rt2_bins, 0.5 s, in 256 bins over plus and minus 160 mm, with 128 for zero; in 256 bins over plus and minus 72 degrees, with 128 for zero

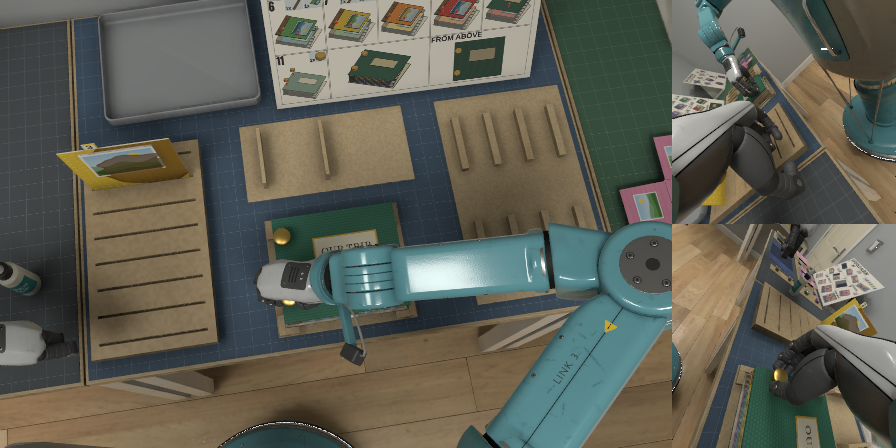R 383 -105 59, 0 0 -100, 39 92 0, 15, tips 14 32 123, 24 61 125, 5 62 124. L 345 227 93, 0 0 -100, -1 100 0, 23, tips 16 -20 106, 17 -73 107, 6 -44 74. Base. Camera 199 -143 979, 29 -4 -95, -14 -99 0

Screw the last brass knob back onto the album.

0 128 128 128 128 128 104 254 127 115 133 129 135 131 128 133 130 128 128 128 128 128 128 193 128 128 128 128 128 128 128 128 128 128 128 128
